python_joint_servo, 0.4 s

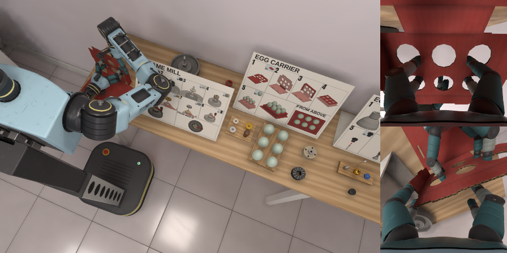R joints 50 20 -64 92 53 -100 5, 453 -55 150, 0 0 -100, 57 82 -1, 101, tips 18 -60 131, 19 58 131, -19 58 131, -19 -58 131. L joints 13 21 -79 87 -78 -61 20, 443 3 92, 98 -20 -9, 20 98 0, 73, tips 19 44 131, 19 -45 132, -19 -46 131, -19 46 132. Torso joints 861. Base. Camera -103 -567 1235, 31 10 -95, 32 -95 0
right.servo_j([0.875, 0.350, -1.117, 1.610, 0.923, -1.739, 0.084])
right.gripper.move(0.101)
right.move_thumb(0.018, -0.060, 0.131)
right.move_index(0.019, 0.058, 0.131)
right.move_middle(-0.019, 0.058, 0.131)
right.move_ring(-0.019, -0.058, 0.131)
left.servo_j([0.224, 0.364, -1.370, 1.519, -1.354, -1.065, 0.349])
left.gripper.move(0.073)
left.move_thumb(0.019, 0.044, 0.131)
left.move_index(0.019, -0.045, 0.132)
left.move_middle(-0.019, -0.046, 0.131)
left.move_ring(-0.019, 0.046, 0.132)
torso.move(0.861)
base.move(0.000, 0.000, 0.000)

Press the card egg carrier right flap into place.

right.servo_j([0.887, 0.305, -1.128, 1.570, 0.915, -1.737, 0.086])
right.gripper.move(0.088)
right.move_thumb(0.018, -0.057, 0.131)
left.servo_j([0.224, 0.356, -1.369, 1.510, -1.354, -1.070, 0.346])
left.gripper.move(0.058)
left.move_thumb(0.017, 0.020, 0.129)
left.move_index(0.027, -0.007, 0.125)
left.move_middle(-0.012, -0.006, 0.124)
left.move_ring(-0.011, 0.006, 0.125)
base.move(0.000, 0.000, 0.001)
